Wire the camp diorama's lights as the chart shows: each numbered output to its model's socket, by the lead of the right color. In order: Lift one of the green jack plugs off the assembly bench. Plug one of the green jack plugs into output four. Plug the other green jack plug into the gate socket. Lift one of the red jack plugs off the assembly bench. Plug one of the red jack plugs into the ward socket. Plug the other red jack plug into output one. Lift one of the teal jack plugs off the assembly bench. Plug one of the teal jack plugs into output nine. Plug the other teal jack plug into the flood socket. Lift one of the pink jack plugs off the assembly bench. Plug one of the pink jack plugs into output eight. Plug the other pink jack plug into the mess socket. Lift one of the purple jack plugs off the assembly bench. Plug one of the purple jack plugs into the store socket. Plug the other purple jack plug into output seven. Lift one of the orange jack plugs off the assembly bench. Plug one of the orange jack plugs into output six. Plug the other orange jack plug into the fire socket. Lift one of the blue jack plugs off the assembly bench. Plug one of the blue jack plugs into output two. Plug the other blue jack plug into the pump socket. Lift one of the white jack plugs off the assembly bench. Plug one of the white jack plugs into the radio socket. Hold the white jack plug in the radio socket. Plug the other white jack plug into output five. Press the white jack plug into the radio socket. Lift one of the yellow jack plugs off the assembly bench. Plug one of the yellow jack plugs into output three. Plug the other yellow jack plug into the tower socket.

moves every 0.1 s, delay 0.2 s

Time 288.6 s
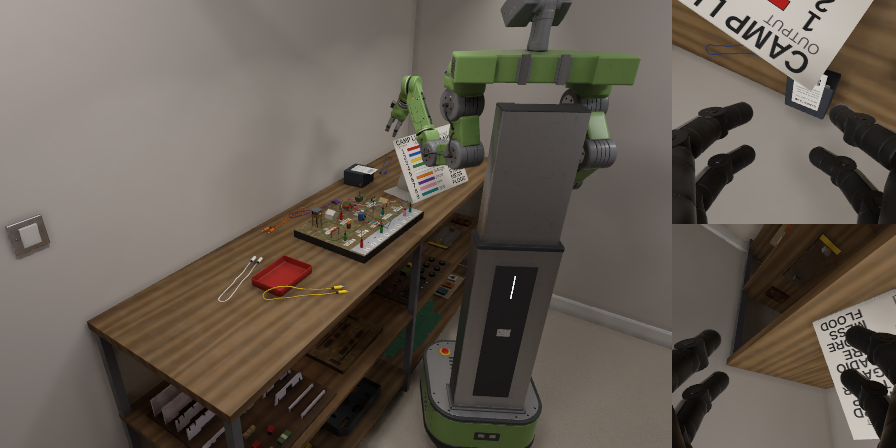C528 R693675744494582557400500490090t518447647i518553647m482553647r482447647e706658640 L564648761483582555461546420052t519539647i518471647m482472647r482527647e597647672

L465520489498482488500t500487500i500504500m500504500r500496500
L465521489498482488500t500497499i500505499m500505499r500495499
L464519489498482488500t500494498i500511497m500511497r500488497
L464519488498483488500t500496500i500501500m500500499r500499500
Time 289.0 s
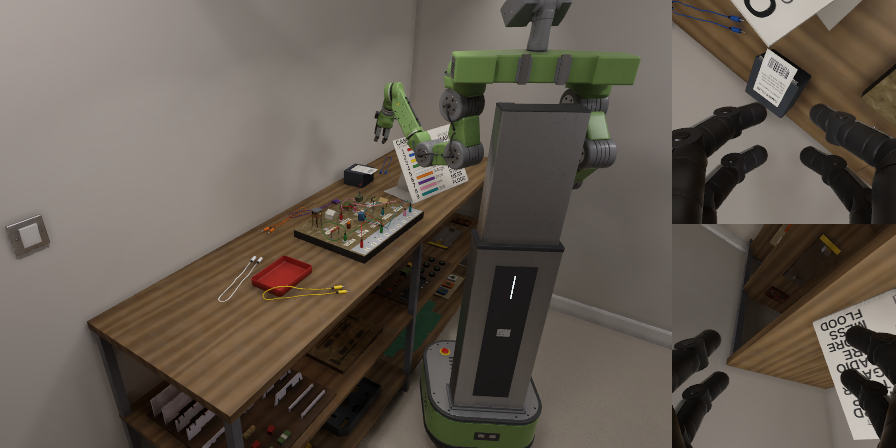C528 R693675744494582557400500490090t518447647i518553647m482553647r482447647e706658640 L548658757485586548493548412028t519524647i518480647m482480647r482520647e592647673

L464519487497483488500t500493499i500505498m500505498r500495498
L464519487497482487500t500500501i500495501m500495501r500505501
L464518487498482487500t500499500r500504501
L465518486498483487500
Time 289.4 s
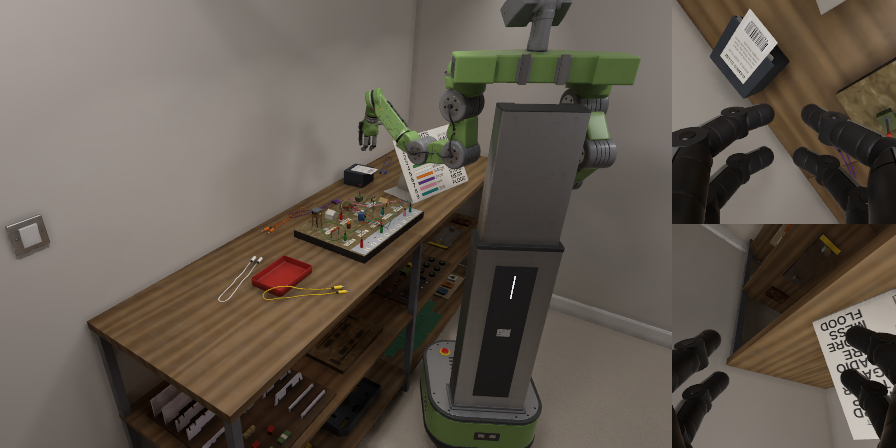C528 R693675744494582557400500490090t518447647i518553647m482553647r482447647e706658640 L532667752491591541525542413017t519519646i518486645m482485645r482514645e584645674

L466518485497483487500
L466517485497483487500
L467516484498483487500
L468516483498483487500
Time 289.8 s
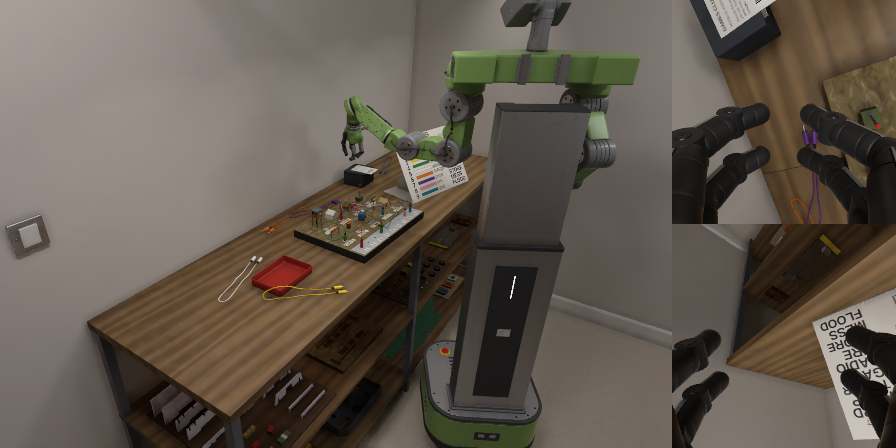C528 R693675744494582557400500490090t518447647i518553647m482553647r482447647e706658640 L517675747500593536554530422021t519519646i518482646m482482646r482519646e574641675

L469516482497484487500
L469515482498484486500
L470515481498483486500
L474514481498484488500
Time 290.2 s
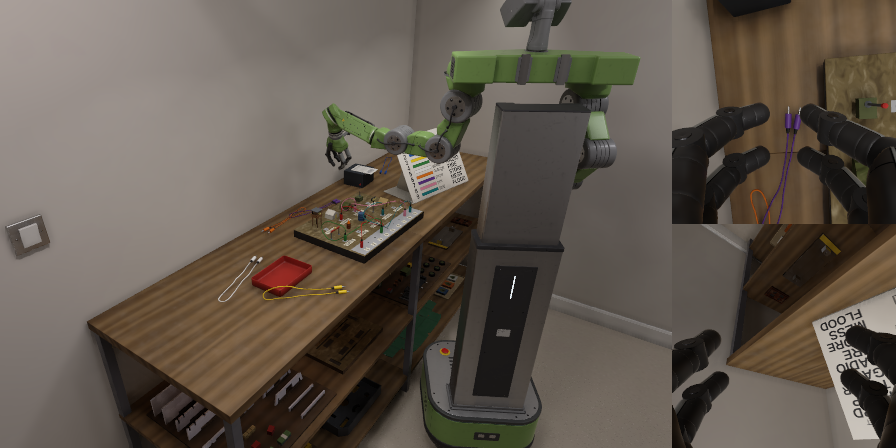C528 R693675744494582557400500490090t518447647i518553647m482553647r482447647e706658640 L503683740512594533576513437021t519519646i518482646m482482646r482519646e562635676

L485507488499491493500
L496501495500497498500
hold
hold
